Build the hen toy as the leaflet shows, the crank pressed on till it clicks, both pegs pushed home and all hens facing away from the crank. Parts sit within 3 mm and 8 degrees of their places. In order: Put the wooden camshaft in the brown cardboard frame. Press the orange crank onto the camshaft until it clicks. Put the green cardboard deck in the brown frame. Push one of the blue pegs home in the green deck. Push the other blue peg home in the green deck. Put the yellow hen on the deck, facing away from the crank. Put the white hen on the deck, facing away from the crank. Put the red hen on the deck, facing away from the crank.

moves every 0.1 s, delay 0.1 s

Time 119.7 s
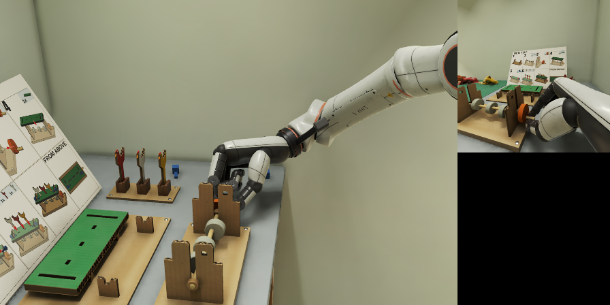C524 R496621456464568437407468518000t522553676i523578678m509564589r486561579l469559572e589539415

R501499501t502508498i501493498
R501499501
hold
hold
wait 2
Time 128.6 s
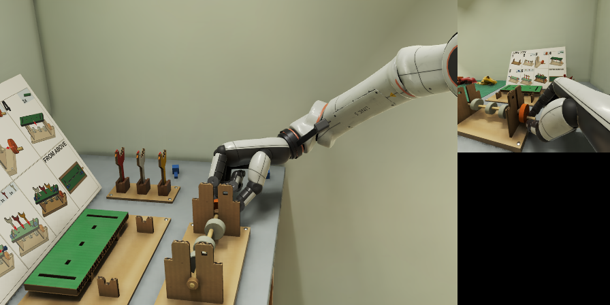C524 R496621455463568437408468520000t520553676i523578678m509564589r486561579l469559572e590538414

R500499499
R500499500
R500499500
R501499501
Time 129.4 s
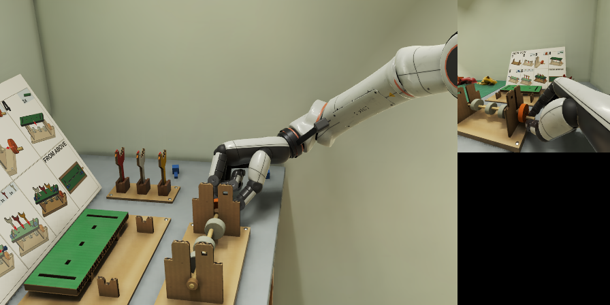C524 R496621456463568437407468520000t522553676i523578678m509564589r486561579l469559572e590539414

R500499500t503508498i501492498
hold
hold
hold
Rt502506498i501494498
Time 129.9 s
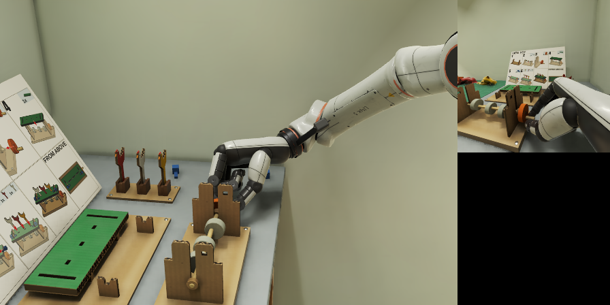C524 R496621456463568437407468520000t522552676i523578678m509564589r486561579l469559572e590539415

Rt500502499i500498499
Rt500499500i500501500
Rt500499500i500502500
Rt501498500i500502500
Rt500498500i499503500
Rt500494500i499507500m500499502r500499502l500499502
Rt499492500i498510500m500501505r500500505l501496504
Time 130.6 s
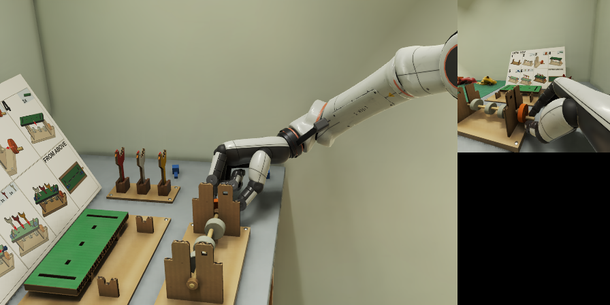C524 R496621456463568437407468520002t522549676i523581678m509564589r486561579l469559572e590539415

Rt499495500i499508500m500499507r500498505l500499506
Rm499498511r500497509l502497506
Rm499498509l501499507
Rm499501505r500501505l501499506
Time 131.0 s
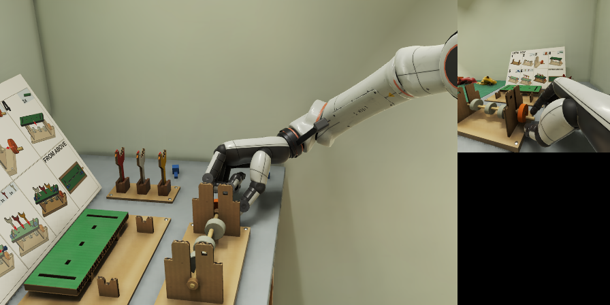C524 R496621456463568437407468520012t521543676i522591678m509562599r486558588l469556579e590539415

Rm500500503r500500503
Rm500500503r500500503l501500502
Rm500499504r500499502
Rr500499502
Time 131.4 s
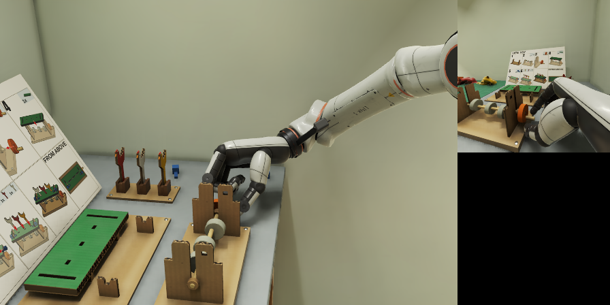C524 R496621456463568437407468520012t521543676i522591678m509562604r486558593l470555584e590539415

Rm499500501l500500501
R501498500
R501495502i501499499
R502491505
R501485506i501500500
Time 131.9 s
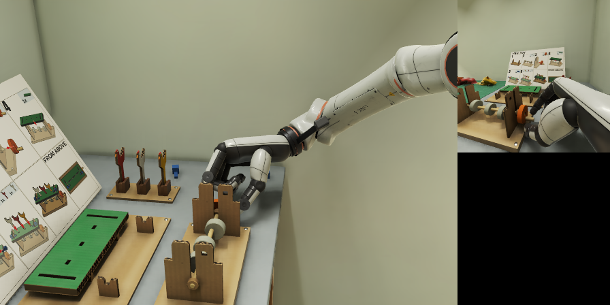C524 R496620457463568437407468520011t521543676i522590678m508562605r486557594l470555585e590539415

R500478505
R498472504m499500500
R496469503
R492471500502500499500
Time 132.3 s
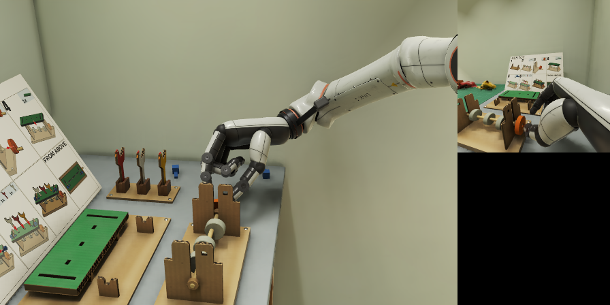C524 R496610460463568437407468520011t521543676i523590678m508562605r486557594l470555585e591538413

R486473497504500497500
R480476494507501496500m499500500
R475479491510501495500
R472480489511501494500i501500500m499500500
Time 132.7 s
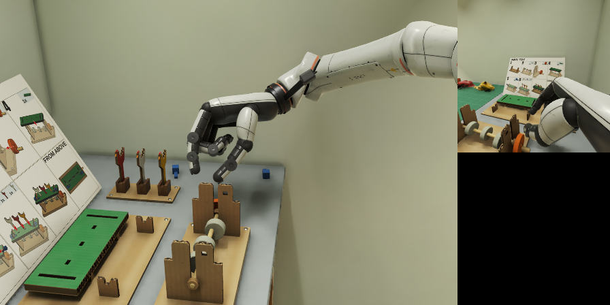C524 R489599459466575443406471518011t521543676i523590678m507562605r486557594l470555585e591536409

R472481489511502494500m499500500
R471481488511502494500i501501500
R471482488511502494500t500496500i501504500m499500500
R469485486512502494500t500491500i501510500m499499500
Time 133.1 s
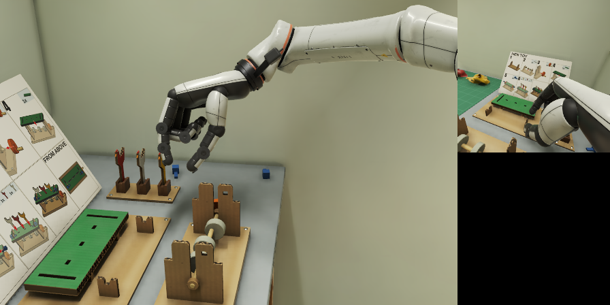C524 R477592454474586456403479515011t521543676i525589678m506562606r486557594l470555585e590535403

R469489485512502494500t500486500i501515500m498499500
R469494483511502495500t500483500i499517500
R469498481511502495500t500482500i501517500m499500500
R471503480510501495500t500482500i499517500
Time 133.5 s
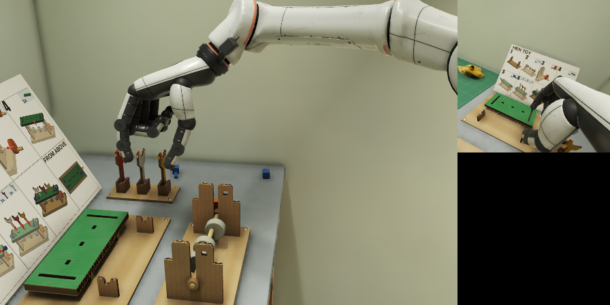C524 R463589449482594471402486515036t521527676i526607678m504561605r486557594l470555585e586535401

R472507479509501496500t500482500i500517500
R474511479509501496500t500482500i497517500m501500500
R475512478509501496500t500482500i497517500
R476514479508501496500t501484500i498513500m502500500
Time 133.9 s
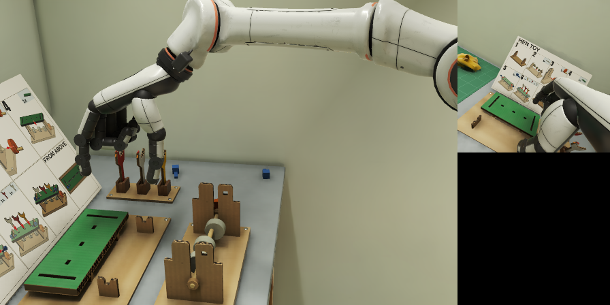C524 R451592440490598484401492515070t521504677i525629678m505561606r486557594l470555585e580537399

R478513480508501496500t500483499i499512499
R480511482508501496500i499509499
R483509484507500497500i499508498m501500500
R487507488505500498500m502500500
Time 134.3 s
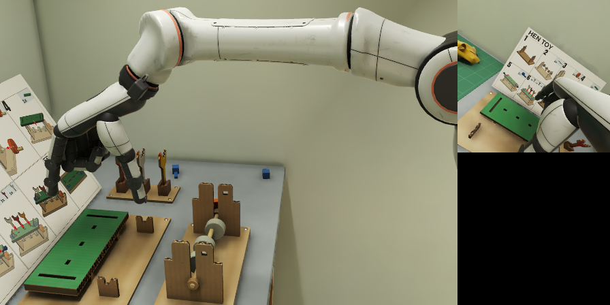C524 R442598433497600495401498515097t521485675i523646677m506561606r486557594l470555585e573539397

R490504491503500499500
R494502495502500500500i499501500
R498502498501500500500
R500500499
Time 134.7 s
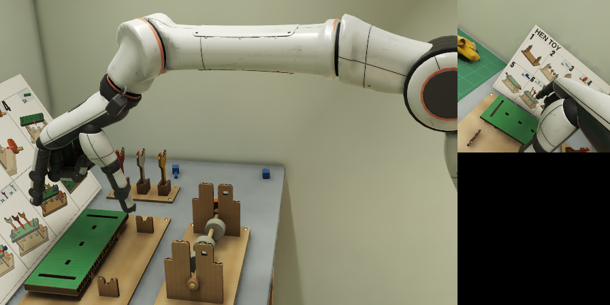C524 R438600430499600500401499515099t521485675i522649676m508561606r486557594l470555585e569540396

hold
hold
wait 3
R502499501
hold
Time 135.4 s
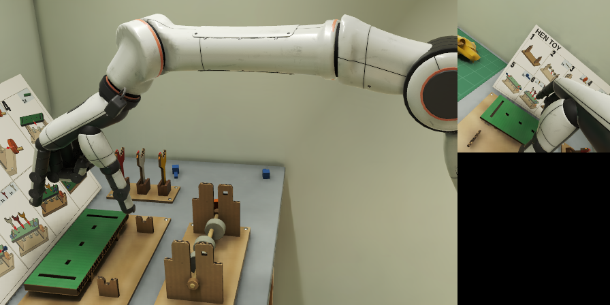C524 R438600430499600500401499515099t521485675i521648676m508561606r486557594l470555585e569540396

R501499501
hold
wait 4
Ri501500500m500500503
Ri505500500m499504524
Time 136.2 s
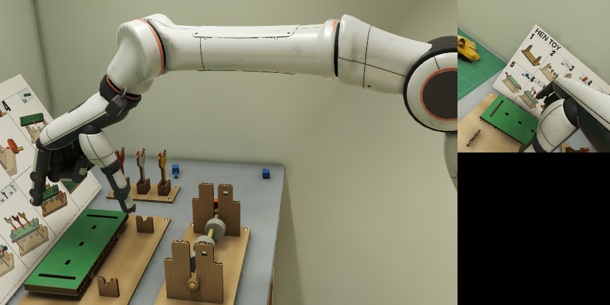C524 R438600430499600500401499515099t521485675i521648676m508561606r486557594l470555585e569540396

Ri509500500m498523553
Ri509501500m500567565
Ri507501501m501581546
Ri504499501m502562518
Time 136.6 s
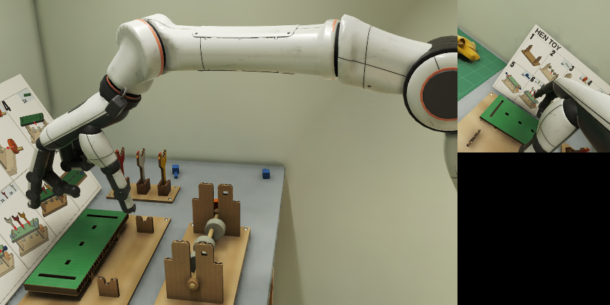C524 R438600430499600500401499515120t521485675i531649676m507603671r486557594l470555585e569540396

Ri502500501m502529501
Rm501509499
hold
hold
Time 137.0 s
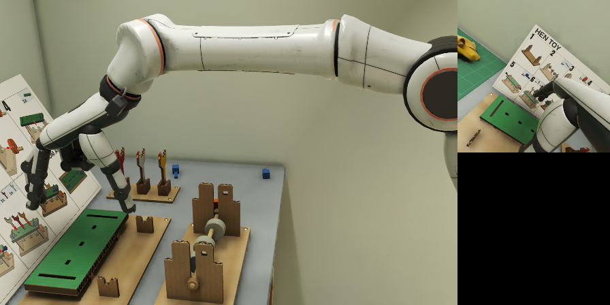C524 R438600430499600500401499515136t521484675i534648677m509649678r486557594l470555585e569540396

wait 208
R501500500t500510501i500495500m500495500
R500502500t500516501i500489500m500489500
R500505500t500516501i500489500m500487500
R499508500t500508500m500488500
